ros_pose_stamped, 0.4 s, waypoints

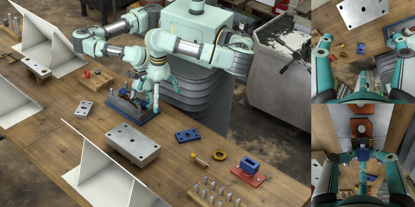R 369 -26 70, -1 9 -100, -76 65 7, 24, tips 0 -22 146, 20 11 147, -13 7 144. L 478 111 250, 0 0 -100, 0 -100 0, 142, tips 0 82 147, 71 -41 147, -71 -41 147. Camera 1532 830 1243, -64 -44 -63, -57 82 1
right_pose: {position: {x: 0.3692, y: -0.0262, z: 0.0703}, orientation: {x: -0.418, y: 0.907, z: 0.044, w: 0.015}}
right_gripper: {position: 0.0236}
right_thumb: {thumb_x: 0.0000, thumb_y: -0.0224, thumb_z: 0.1459}
right_index: {index_x: 0.0198, index_y: 0.0106, index_z: 0.1465}
right_middle: {middle_x: -0.0127, middle_y: 0.0068, middle_z: 0.1442}
left_pose: {position: {x: 0.4780, y: 0.1109, z: 0.2498}, orientation: {x: 1.000, y: 0.000, z: -0.001, w: 0.000}}
left_gripper: {position: 0.1421}
left_thumb: {thumb_x: 0.0000, thumb_y: 0.0820, thumb_z: 0.1466}
left_index: {index_x: 0.0711, index_y: -0.0410, index_z: 0.1465}
left_middle: {middle_x: -0.0711, middle_y: -0.0410, middle_z: 0.1465}

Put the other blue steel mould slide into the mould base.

right_pose: {position: {x: 0.3682, y: -0.0335, z: 0.0724}, orientation: {x: -0.417, y: 0.907, z: 0.050, w: 0.018}}
right_gripper: {position: 0.0084}
right_thumb: {thumb_x: 0.0000, thumb_y: -0.0116, thumb_z: 0.1420}
right_index: {index_x: 0.0097, index_y: -0.0015, index_z: 0.1404}
right_middle: {middle_x: -0.0115, middle_y: 0.0057, middle_z: 0.1437}
left_pose: {position: {x: 0.4780, y: 0.1122, z: 0.2498}, orientation: {x: 1.000, y: 0.000, z: 0.000, w: 0.000}}
